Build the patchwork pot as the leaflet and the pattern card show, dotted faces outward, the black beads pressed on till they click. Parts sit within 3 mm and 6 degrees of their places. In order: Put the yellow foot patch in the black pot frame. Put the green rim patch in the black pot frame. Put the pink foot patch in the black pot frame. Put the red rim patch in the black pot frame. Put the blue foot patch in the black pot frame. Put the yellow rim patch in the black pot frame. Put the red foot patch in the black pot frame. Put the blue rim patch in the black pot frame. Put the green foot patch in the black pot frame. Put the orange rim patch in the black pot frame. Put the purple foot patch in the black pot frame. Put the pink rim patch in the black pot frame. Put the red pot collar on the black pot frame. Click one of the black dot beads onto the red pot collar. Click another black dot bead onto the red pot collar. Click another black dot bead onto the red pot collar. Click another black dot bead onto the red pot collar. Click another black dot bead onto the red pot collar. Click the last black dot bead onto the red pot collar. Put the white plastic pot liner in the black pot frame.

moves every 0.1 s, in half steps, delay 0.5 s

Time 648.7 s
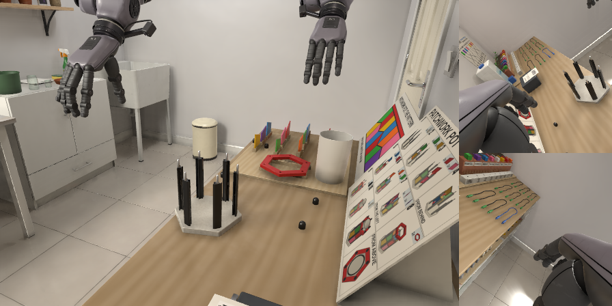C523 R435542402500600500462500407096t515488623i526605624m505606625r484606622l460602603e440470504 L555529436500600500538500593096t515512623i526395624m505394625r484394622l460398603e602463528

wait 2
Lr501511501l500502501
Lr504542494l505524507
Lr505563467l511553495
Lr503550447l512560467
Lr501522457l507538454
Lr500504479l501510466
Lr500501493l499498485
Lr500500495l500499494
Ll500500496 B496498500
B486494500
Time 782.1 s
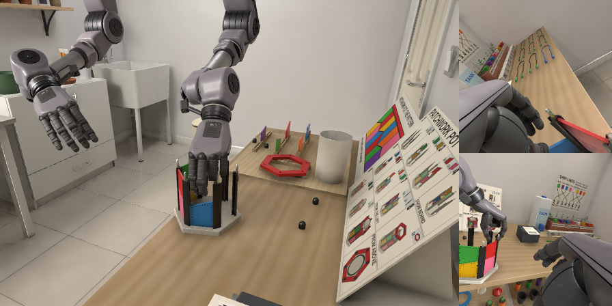C523 R422563408546589499545476414096t515488623i526605624m505606625r484606622l460602603e402506501 L489580385499600493516507599018t514469624i522437625m505437625r489460566l473462559e509503485

L498472502
L498464502
L500460500
L500464498
L500472498
L500482500
L500484500500508500500
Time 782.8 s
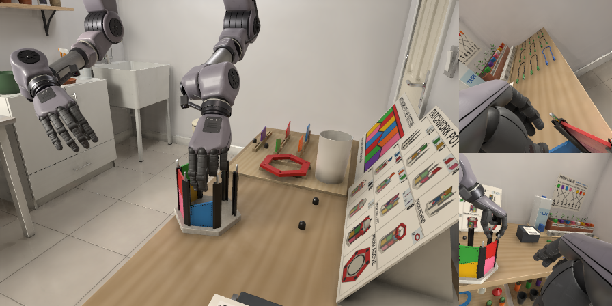C523 R422563408547589499545476414096t515488623i526605624m505606625r484606622l460602603e402506501 L489576385499600493516507599018t514469624i522437625m505437625r489460566l473462560e509502486

L502480500500518500500
L508476501502528500500
L512478505502532500500
L517484507502534500500
L523490508502534500500
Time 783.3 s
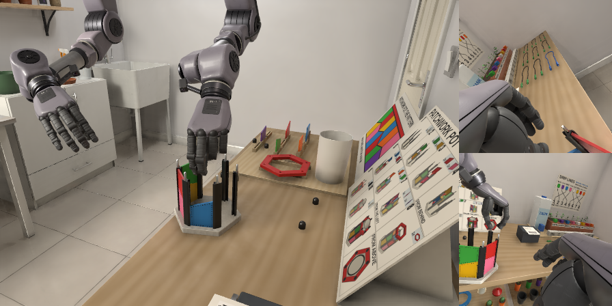C523 R421563408547589499545476414096t515488623i526605624m505606625r484606622l460602603e402506501 L489567385499600493516507598018t514469624i522437625m505437625r489460566l473462560e511501488

L525494510502534500500
L527498512502534500500
L525500512502534500500
L525500510500534500500
L525500510502534500500
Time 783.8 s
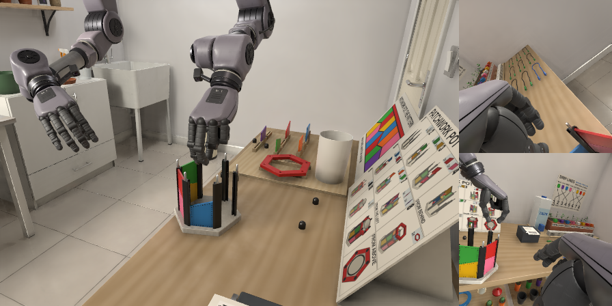C523 R421563408547589499545476414096t515488623i526605624m505606625r484606622l460602603e402506501 L492562386498600495543506590018t514469624i522437625m505437625r489460566l473462560e526498486

L525502510502532500500
L525502510502534500500
L525500512502534500500
L527500512502534500500
L527500512502534500500
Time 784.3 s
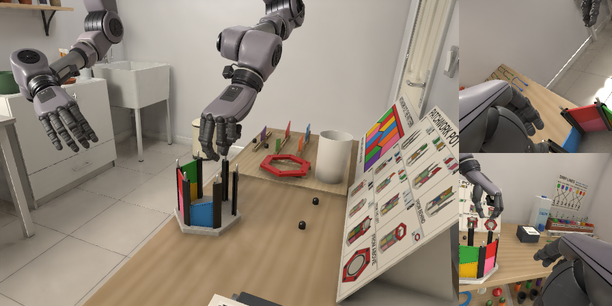C523 R422563408547589499545476414096t515488623i526605624m505606625r484606622l460602603e402506501 L499562389498600496570505572018t514469624i522437625m505437625r489460566l473462560e545491479

L527500512502534500500
L525500510502534500500
L525502510500534498500
L525500510500534498500
L527500512502532500500
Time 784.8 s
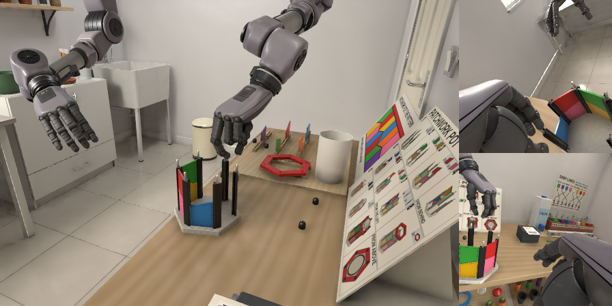C523 R422563408547589499545476414096t515488623i526605624m505606625r484606622l460602603e402506501 L505562392498600498587503549018t514469624i522437625m505437625r489460566l473462560e557484472

L527500512502534500500
L525500512502534498500
L525500512502534498500
L525500510500534498500
L525500510500534498500
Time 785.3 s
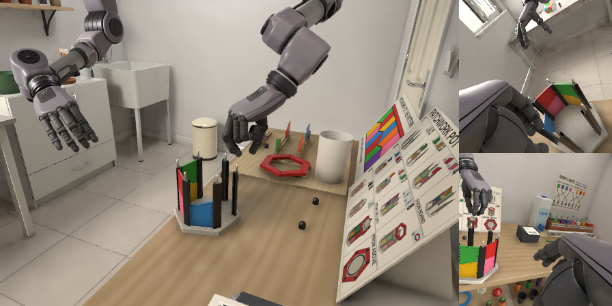C523 R422563408546589499545476414096t515488623i526605624m505606625r484606622l460602603e402506501 L512562395498600499598502518018t514469624i522437625m505437625r489460566l473462560e565476463

L521500512502530498500
L519502510502526500500
L517500507500522500500
L512500505500516498500
L508500503500508498500
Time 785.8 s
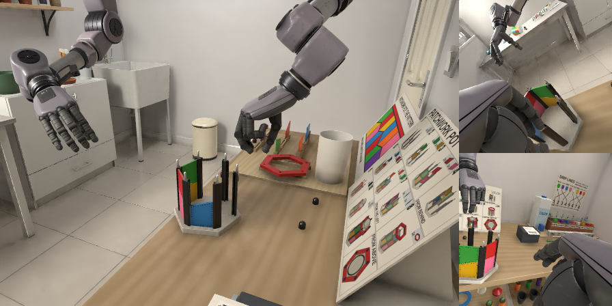C523 R422563408546589499545476414096t515488623i526605624m505606625r484606622l460602603e402506501 L520562398500600499598500482018t514469624i522437625m505437625r489460566l473462560e567473456

hold
hold
hold
B499500500
B495501500
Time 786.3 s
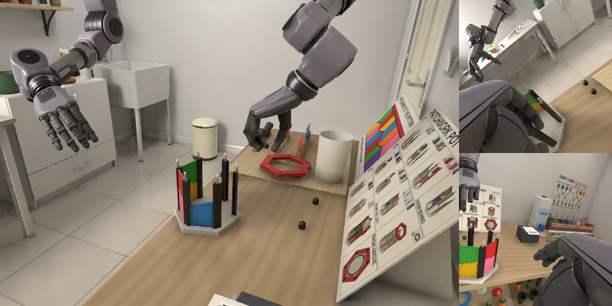C523 R422563408546589499545476414096t515488623i526605624m505606625r484606622l460602603e402506501 L524562400500600500593500463018t514469624i522437625m505437625r489460566l473462560e567473454

B487503500
B477506500
B467508500
B459510500
L500500502 B451512501
B445514501
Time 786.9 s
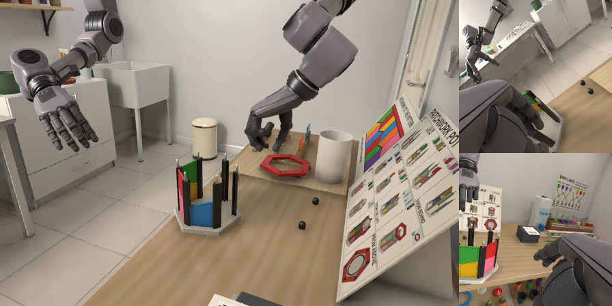C523 R422563408546589499545476414096t515488623i526605624m505606625r484606622l460602603e403506502 L525562401500600500593499462018t514469624i522437625m505437625r489460566l473462560e567473455

B441515500
B437516500
B434516500
B433517501
B435516501
